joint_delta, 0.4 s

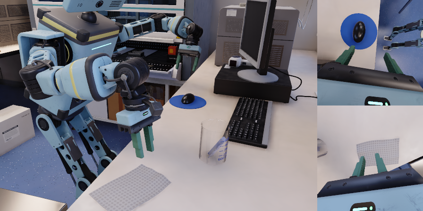R joints 110 55 -73 59 78 -92 -159, 604 -537 127, 17 -4 -98, -33 -94 -2, 30. L joints 135 57 -112 96 -52 72 -65, 499 252 145, -6 -50 -87, -99 11 0, 85. Torso joints 440. Camera 848 -1095 514, -32 86 -39, 94 35 1

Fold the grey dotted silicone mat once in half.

R499549469426528471421500 L502500501500500501501500 T499
